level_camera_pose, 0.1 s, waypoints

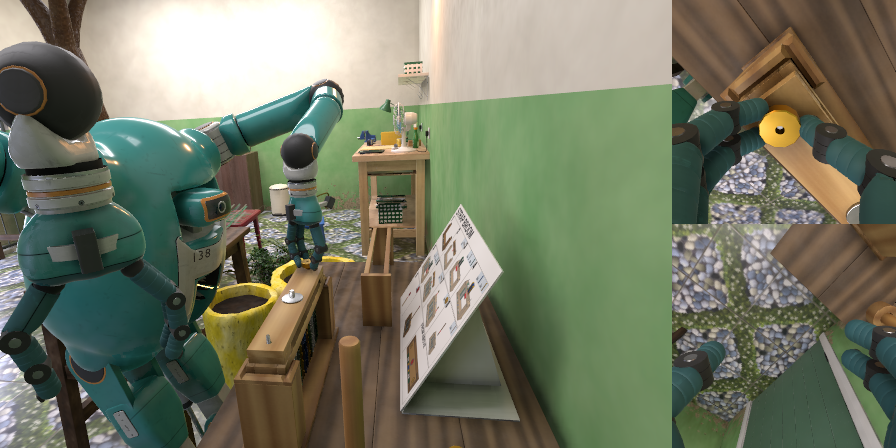R -219 209 315, 0 100 0, 81 0 59, 84, tips 0 -51 145, 12 50 147, -12 50 147. L -77 308 790, 0 100 0, 65 0 -76, 20, tips 0 18 145, 12 -19 146, -12 -19 146. Base. Camera 504, -2 28 96, 100 6 0
R445552329500600500581500559084t500500500i500500500m500500500 L481577447500600500565500424020t500500500i500500500m500500500 B500500500

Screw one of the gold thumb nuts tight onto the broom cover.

R445553329500600500581500559085m500501500 L480577448500600500550500413005t500481492i500515495m500514495
